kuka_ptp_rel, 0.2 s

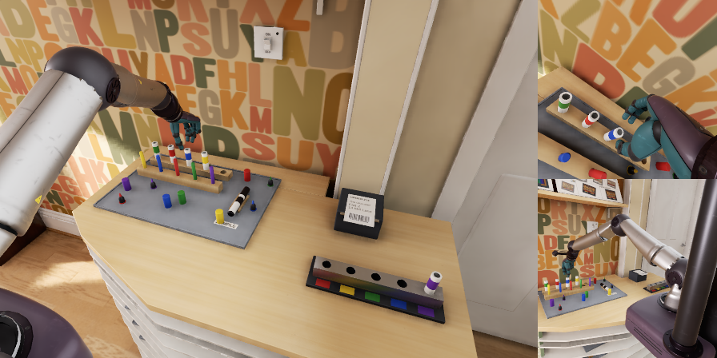R joints -5 67 18 50 -43 32 37, 795 158 118, 0 0 -100, 100 1 0, 39, tips 15 20 124, 23 73 125, 6 73 126, -10 41 66, -21 39 59. Torso joints 705. Base. Camera 18 -400 643, 76 26 -59, 32 -95 0

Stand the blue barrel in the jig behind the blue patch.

PTP_REL {A1 -0.08, A2 1.18, A3 -0.61, A4 -0.11, A5 -0.21, A6 -1.19, A7 0.43}
GRIP(38.4)
